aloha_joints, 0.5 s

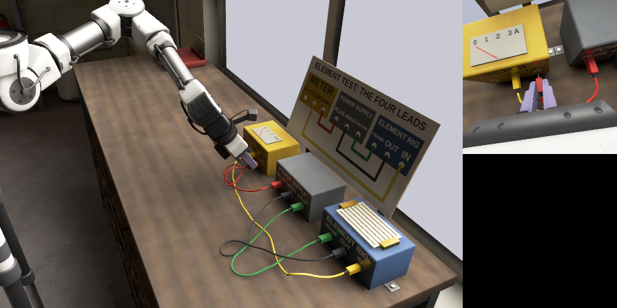R joints -27 105 112 117 -55 -63 82, 747 -207 44, 56 -7 -82, -12 -99 0, 12. Torso joints 647. Base. Camera 221 -979 671, 43 72 -54, 85 -52 0
[-0.470, 1.825, 1.960, 2.050, -0.951, -1.099, 1.431, 0.11, 0.647, 0.000, 0.000, 0.000]

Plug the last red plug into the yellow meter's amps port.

[-0.464, 1.820, 1.961, 2.021, -0.960, -1.088, 1.453, 0.00, 0.647, 0.000, 0.000, 0.000]
